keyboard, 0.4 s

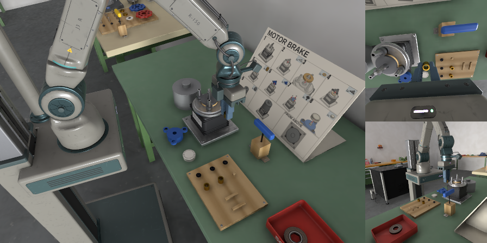R 93 576 618, 0 100 0, 44 0 -90, 17. Base. Camera 737, -6 70 72, 100 8 0

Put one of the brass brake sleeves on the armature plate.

> a8 r36 w75 x17
